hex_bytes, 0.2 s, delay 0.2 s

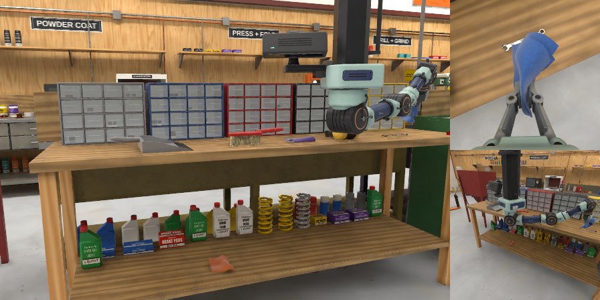R 944 94 1776, 3 86 50, 100 -1 -6, 8. Base. Camera 1132, 0 15 99, 100 1 0

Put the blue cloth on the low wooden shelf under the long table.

61C9C88F875E7F08F9F2B800800800
